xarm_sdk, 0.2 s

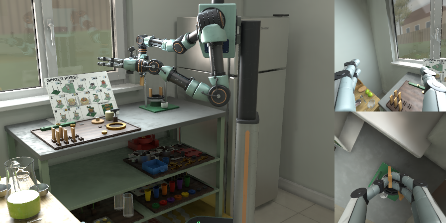R 585 -566 226, 5 0 -100, -11 -99 0, 2, tips 0 -10 145, 12 9 146, -12 9 146. L 547 246 420, 100 -2 9, -1 -98 -18, 126, tips 0 75 145, 12 -74 147, -12 -74 147. Base. Camera -49 1932 650, 18 -95 -26, -98 -18 -1
right.set_servo_cartesian([585.3, -566.1, 225.5, -179.8, -3.1, -6.6])
right.set_gripper_position(15)
right.move_thumb(0.0, -10.3, 144.9)
right.move_index(11.5, 9.3, 146.2)
right.move_middle(-11.5, 8.7, 146.3)
left.set_servo_cartesian([547.2, 246.3, 419.7, -64.2, -78.6, -116.6])
left.set_gripper_position(850)
left.move_thumb(0.0, 75.1, 145.4)
left.move_index(11.5, -74.1, 146.5)
left.move_middle(-11.5, -74.1, 146.5)
base.move(0.0, 0.0, 0.0)

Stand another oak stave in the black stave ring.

right.set_servo_cartesian([586.1, -564.1, 226.1, -180.0, -3.1, -6.6])
right.set_gripper_position(0)
right.move_thumb(0.0, 9.5, 134.6)
right.move_index(11.5, -5.6, 139.6)
right.move_middle(-11.5, -7.1, 138.5)
left.set_servo_cartesian([547.8, 248.2, 419.0, -64.5, -78.8, -116.5])
base.move(-8.1, -13.2, -2.1)
